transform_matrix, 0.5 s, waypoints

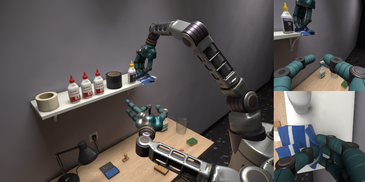R 143 -944 1618, 16 -25 -96, -2 -97 25, 0, tips 0 -14 232, 37 1 233, 0 15 236, -37 2 233. L 372 -585 1522, -80 -60 3, -60 80 1, 23, tips 0 27 232, 37 -164 207, 0 -24 234, -37 -164 207. Camera 1111 103 2103, -60 -68 -42, -75 66 -1
right matrix: 0.987 -0.021 0.159 0.143 0.019 -0.968 -0.249 -0.944 0.159 0.249 -0.955 1.618; gripper: 0.000; thumb: 0.000 -0.014 0.232; index: 0.037 0.001 0.233; middle: 0.000 0.015 0.236; ring: -0.037 0.002 0.233
left matrix: 0.031 -0.600 -0.800 0.372 0.016 0.800 -0.600 -0.585 0.999 0.006 0.034 1.522; gripper: 0.023; thumb: 0.000 0.027 0.232; index: 0.037 -0.164 0.207; middle: 0.000 -0.024 0.234; ring: -0.037 -0.164 0.207

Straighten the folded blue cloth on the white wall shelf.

right matrix: 0.988 -0.025 0.149 0.143 0.022 -0.952 -0.305 -0.982 0.150 0.305 -0.941 1.614; thumb: 0.000 -0.006 0.229; index: 0.037 0.002 0.233; middle: 0.000 0.007 0.233
left matrix: 0.031 -0.600 -0.799 0.373 0.015 0.800 -0.600 -0.585 0.999 0.006 0.034 1.522; middle: 0.000 -0.025 0.234; ring: -0.037 -0.165 0.207
